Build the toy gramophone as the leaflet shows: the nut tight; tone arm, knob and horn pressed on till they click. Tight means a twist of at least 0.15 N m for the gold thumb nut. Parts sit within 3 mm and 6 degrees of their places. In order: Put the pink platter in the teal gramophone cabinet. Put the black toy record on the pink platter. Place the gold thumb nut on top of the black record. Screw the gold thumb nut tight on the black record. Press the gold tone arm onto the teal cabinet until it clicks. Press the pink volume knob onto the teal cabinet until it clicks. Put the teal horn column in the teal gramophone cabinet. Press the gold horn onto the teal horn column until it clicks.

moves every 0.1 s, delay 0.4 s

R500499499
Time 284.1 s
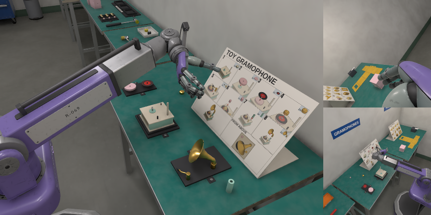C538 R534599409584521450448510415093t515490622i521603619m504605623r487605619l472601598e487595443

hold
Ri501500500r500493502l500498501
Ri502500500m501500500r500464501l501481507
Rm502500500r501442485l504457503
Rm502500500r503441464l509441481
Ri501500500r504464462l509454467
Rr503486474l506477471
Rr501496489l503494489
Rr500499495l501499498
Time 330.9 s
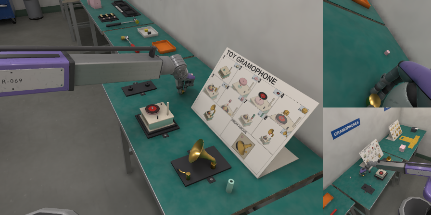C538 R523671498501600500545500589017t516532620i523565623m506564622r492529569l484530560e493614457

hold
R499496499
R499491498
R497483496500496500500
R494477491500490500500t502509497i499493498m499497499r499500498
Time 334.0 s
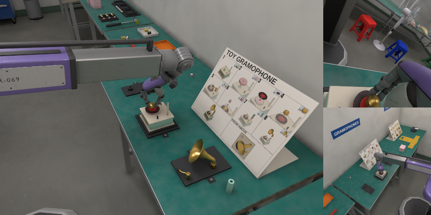C538 R489651446500600500402500521017t516531621i524563623m506563622r492529564l483531557e494596433

hold
R500499499
R501500499
R501501499t502512496
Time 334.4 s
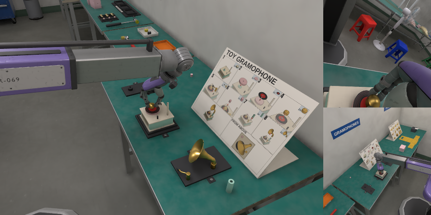C538 R489651446500600500402500521017t516531621i524563623m506563622r492529564l483531557e494597433

R500501499
R499501499m500497499
hold
R500501499
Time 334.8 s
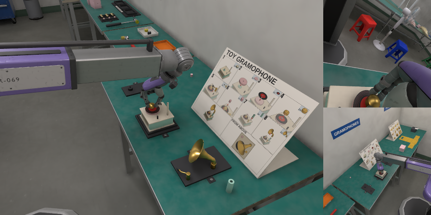C538 R489651446500600500402500521017t517531621i524563623m506563622r492529564l483531557e495597433

R500501499
hold
hold
hold
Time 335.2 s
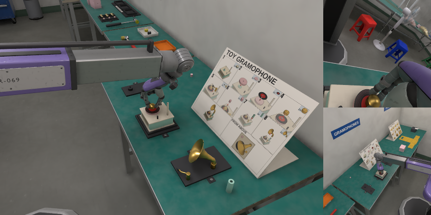C538 R489652446500600500402500521017t517531621i524563623m506563622r492529564l483531557e495597433

R499500499500523500500
R499500498500546500500
R499499497500560500500
R498499498501561500500t502511496i499494499
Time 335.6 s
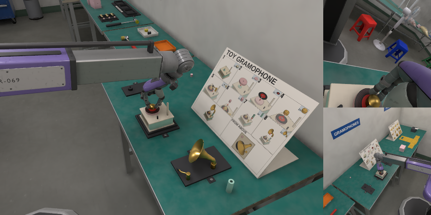C538 R489652446500600500402500521017t517531621i524563623m506563622r492529564l483531557e495598433

R498499499501562500500
R498500499501562499500
R499500499500562499500t504513496i499495499
R499500499501562499500
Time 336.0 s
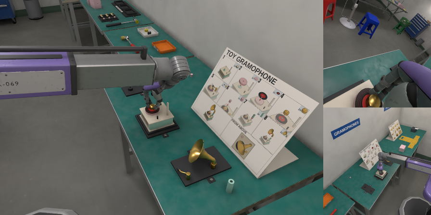C538 R489653446500600499439500579017t516531621i524563623m506563622r492529564l483531557e486598417

R499500498501561499500t504514495i499494499
R498500498500561499500
R498500499500557499500
R498500500500553499500
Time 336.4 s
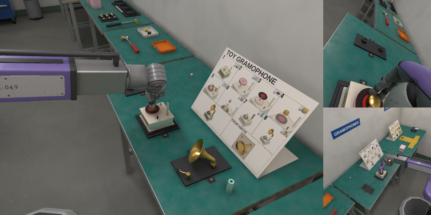C538 R489653446499600500518501598017t516531621i524563623m506563622r492529564l483531557e465597409

R499500500500550499500i498491498m500495498
R499500500499551499500t503513495
R499500500499552499500t503514495m500494498
R500499500499556499500t503515495i498490498
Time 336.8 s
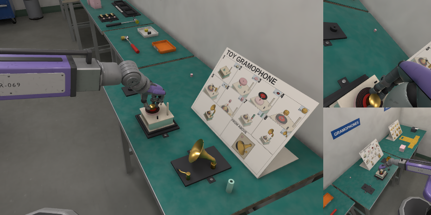C538 R489653446499600500582501558017t516532621i524564623m506564622r492529564l483531557e447597415

R500499500499559500500t503515494m499493497
R500499500499562500500i498489497
R500499500499561500500t503514495i499490498m500494498
R500499499499562500500t502515494m500495498
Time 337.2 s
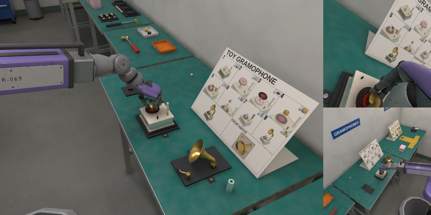C538 R489653446499600501600501491017t517532621i524565623m507564622r492529564l483531557e441597429

R500499499499561501500
R500500499499562501500
R500499499499562501500t502514494i498491498
R500499499500561501500
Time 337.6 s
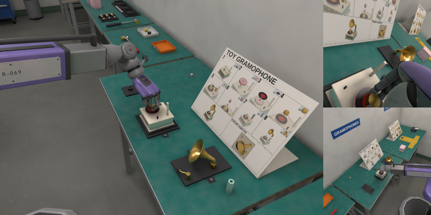C538 R489653446500600502560501420017t517532621i524564623m506563622r492529564l483531557e450597449

R500499498500557502500t502514495i498492498m500497499
R500499498500536502500t502517494m500496499
hold
R499499499500503501500
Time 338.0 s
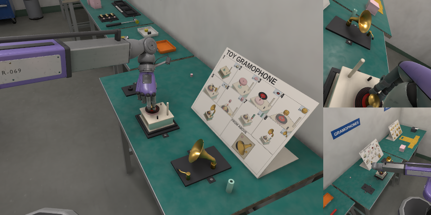C538 R489653446501600501480501402017t517531621i524563623m506562622r492529564l483531557e470598458

hold
Rt503515495
R499499498t501507498i500496499m500498499r500500499
Rt499500500i500501500m500501500r500500499l499500500
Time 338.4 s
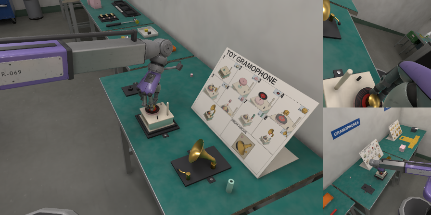C538 R489653446500600500450500413017t516531621i523563623m506562622r492529564l483531557e479598457

Rt500500499r499500500l499500500
Rt500500499m500501500r499500500l501500500
Ri500501500m500501500r501500500l501500500
Rt500499500i500502500m500502500r501500500
Rt500498500i500504500m500504500
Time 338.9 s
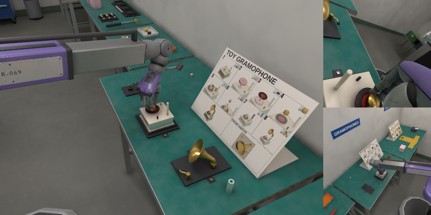C538 R489653446500600500450500413020t516528621i523564623m506563622r491529565l482531556e479598457

Rt500497500
Rt500498500
Rt500500501i500502500m500502501r499500503l500499505
R500498499500485499500t499500501l500499507
R500498499500461499500m500502501r499502509l500501507
R499498499500443500500i500500499l500501505
R498498499500436500500r500500505l500502508
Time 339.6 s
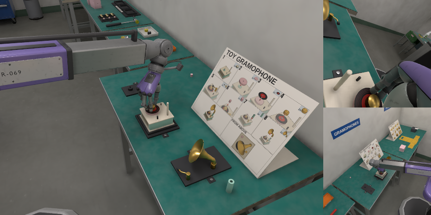C538 R489653446500600500450500413027t516526621i523568624m506567622r492529565l483531556e479598457

R498499499500435499500r500501503
R499499499500434499500r500501503
R499499499500436499500
R499498499500435499500l500501502
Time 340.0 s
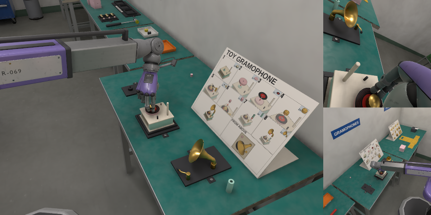C538 R489653446499600501502501400028t515526622i523569623m506569623r491530574l482531564e463598457

R499498498501435498500
R499498498501435499500
R499499498501439499500
R500499498502445499500
